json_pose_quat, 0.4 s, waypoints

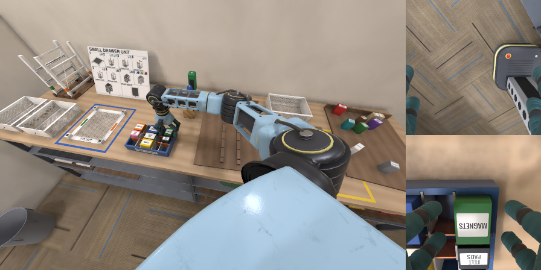R 560 -211 846, 0 0 -100, -80 -60 0, 60, tips 19 -38 131, 19 38 131, -19 38 131, -19 -38 131. L 378 427 1142, 0 0 -100, 0 -100 0, 112, tips 19 66 131, 19 -66 131, -19 -66 131, -19 66 131. Base. Head -41 53. Camera 109 -48 1398, 45 -40 -80, -66 -75 0
{"right": {"position": [0.560, -0.211, 0.846], "rotation": [0.002, 0.894, -0.448, 0.000], "gripper": 0.060, "thumb": [0.019, -0.038, 0.131], "index": [0.019, 0.038, 0.131], "middle": [-0.019, 0.038, 0.131], "ring": [-0.019, -0.038, 0.131]}, "left": {"position": [0.378, 0.427, 1.142], "rotation": [0.001, 1.000, 0.000, -0.001], "gripper": 0.112, "thumb": [0.019, 0.066, 0.131], "index": [0.019, -0.066, 0.131], "middle": [-0.019, -0.066, 0.131], "ring": [-0.019, 0.066, 0.131]}, "base": [0.000, 0.000, 0.000], "head": [-0.724, 0.921]}

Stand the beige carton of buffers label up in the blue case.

{"right": {"position": [0.544, -0.262, 0.896], "rotation": [0.012, 0.892, -0.452, 0.021], "ring": [-0.019, -0.039, 0.131]}, "head": [-0.721, 0.920]}
